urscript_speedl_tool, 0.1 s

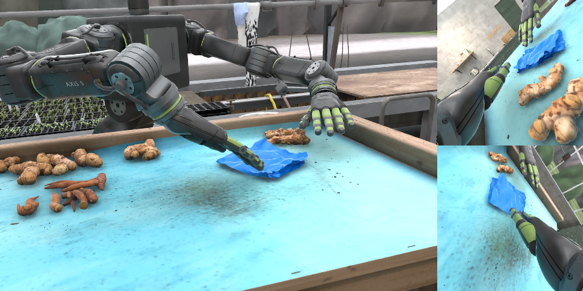R -38 263 614, 1 99 -12, 91 4 42, 29, tips 56 104 74, 27 141 99, 5 154 102, -17 142 102, -40 123 85. L 221 279 812, 0 90 -43, 20 42 89, 30, tips 55 -104 75, 27 -144 97, 4 -153 102, -18 -145 98, -40 -123 85. Camera 1181, -1 31 95, 100 5 0

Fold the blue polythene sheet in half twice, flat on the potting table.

speedl(in_tool([0.000, 0.014, 0.039, 0.00, 0.00, 0.00]), a=5) # right
rq_move(179) # right
set_thumb([0.000, 0.000, 0.000]) # right
set_index([0.000, 0.000, 0.000]) # right
set_middle([0.000, 0.000, 0.000]) # right
set_ring([0.000, 0.000, 0.000]) # right
set_little([0.000, 0.000, 0.000]) # right
speedl(in_tool([0.000, 0.000, 0.000, 0.00, 0.00, 0.00]), a=5) # left
rq_move(176) # left
set_thumb([0.000, 0.000, 0.000]) # left
set_index([0.000, 0.000, 0.000]) # left
set_middle([0.000, 0.000, 0.000]) # left
set_ring([0.000, 0.000, 0.000]) # left
set_little([0.000, 0.000, 0.000]) # left
